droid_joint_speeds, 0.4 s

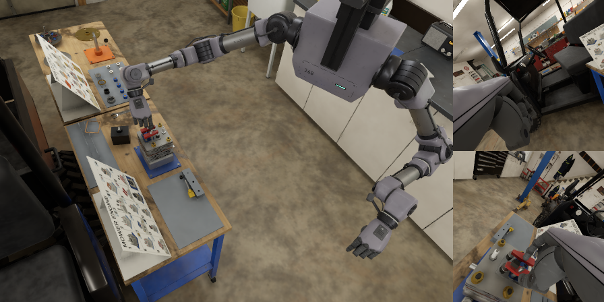R joints 14 54 65 88 -84 -84, 420 -580 227, 0 0 -100, 49 87 0, 14, tips 15 26 125, 22 67 126, 5 43 74, -11 40 66, -27 37 59. L joints -25 42 124 23 -36 24, 436 359 280, 32 -14 -94, -94 9 -34, 0, tips 21 -44 80, 20 -47 125, 5 -44 74, -11 -40 66, -27 -37 60. Torso joints 677. Base. Camera 1036 167 1256, -55 -30 -78, -57 81 9

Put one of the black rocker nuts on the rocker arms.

[-0.25, 0.12, 0.19, 0.20, 0.27, 0.24, 0.88, 0.000, 0.004, 0.000, 0.001, -0.003, -0.001, 0.000, 0.002, 0.000, 0.000, -0.001, -0.002, -0.001, 0.001, 0.004, 0.00, 0.00, 0.00, 0.00, 0.00, 0.00, 1.00, 0.000, 0.000, 0.000, 0.000, 0.000, 0.000, 0.000, 0.000, 0.000, 0.000, 0.000, 0.000, 0.000, 0.000, 0.000, 0.000, 0.000, 0.000, 0.000]
